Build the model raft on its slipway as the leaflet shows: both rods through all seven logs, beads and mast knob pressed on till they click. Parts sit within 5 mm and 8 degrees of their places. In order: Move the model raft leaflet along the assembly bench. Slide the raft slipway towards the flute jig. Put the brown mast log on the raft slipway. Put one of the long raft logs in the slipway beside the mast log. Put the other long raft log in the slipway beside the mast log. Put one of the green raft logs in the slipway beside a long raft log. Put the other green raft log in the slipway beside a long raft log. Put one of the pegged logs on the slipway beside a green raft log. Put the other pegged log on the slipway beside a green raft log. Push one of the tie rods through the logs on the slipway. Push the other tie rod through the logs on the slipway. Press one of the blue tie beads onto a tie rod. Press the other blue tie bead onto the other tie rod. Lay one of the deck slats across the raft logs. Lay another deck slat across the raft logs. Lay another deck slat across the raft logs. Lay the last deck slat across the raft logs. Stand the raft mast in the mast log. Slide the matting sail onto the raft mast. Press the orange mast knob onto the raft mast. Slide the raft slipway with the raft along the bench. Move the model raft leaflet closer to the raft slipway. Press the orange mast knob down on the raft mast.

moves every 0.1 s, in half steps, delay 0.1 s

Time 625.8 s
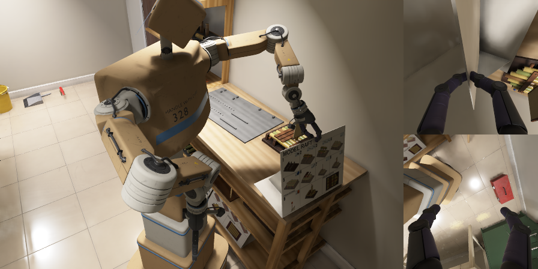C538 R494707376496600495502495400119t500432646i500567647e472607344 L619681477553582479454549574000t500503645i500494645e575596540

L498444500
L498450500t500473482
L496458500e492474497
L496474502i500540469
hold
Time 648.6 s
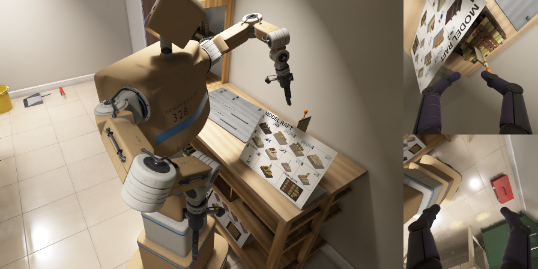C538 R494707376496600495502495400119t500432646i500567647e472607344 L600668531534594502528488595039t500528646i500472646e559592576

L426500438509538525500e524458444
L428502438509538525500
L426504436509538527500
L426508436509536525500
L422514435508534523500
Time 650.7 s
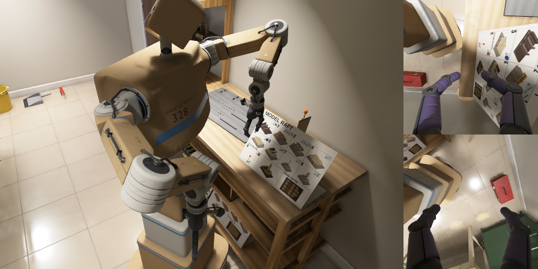C538 R494707376496600495502495400119t500432646i500567647e472607344 L558690499502600506575494566039t500528646i500472646e575592535

hold
hold
hold
hold
hold
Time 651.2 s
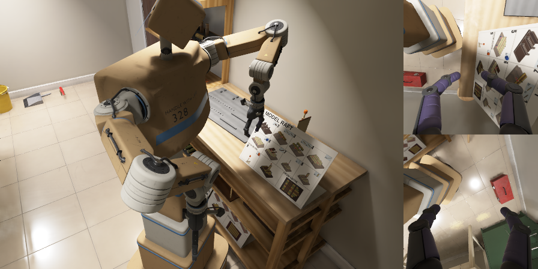C538 R494707376496600495502495400119t500432646i500567647e472607344 L558690499502600506575494566039t500528646i500472646e575592535

hold
hold
hold
hold
hold
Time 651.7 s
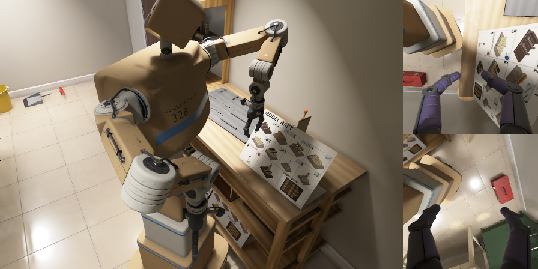C538 R494707376496600495502495400119t500432646i500567647e472607344 L558690499502600506575494566039t500528646i500472646e575592535

done
